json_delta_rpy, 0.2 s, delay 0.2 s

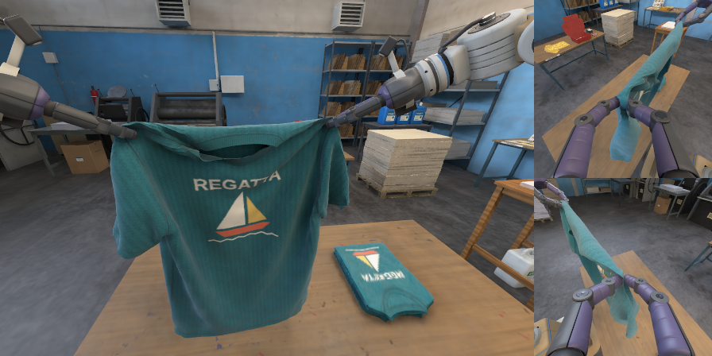R 485 -246 742, 50 71 -50, 82 -57 0, 0, tips 0 -8 147, 0 7 148. L 480 135 739, 49 -71 -50, -82 -57 0, 0, tips 0 6 147, 0 -9 148. Base. Head -13 24. Camera 106 -21 805, 89 -20 -41, -22 -98 0

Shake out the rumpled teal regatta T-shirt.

{"left": {"position": {"x": 0.0, "y": -0.6, "z": 0.2}}}
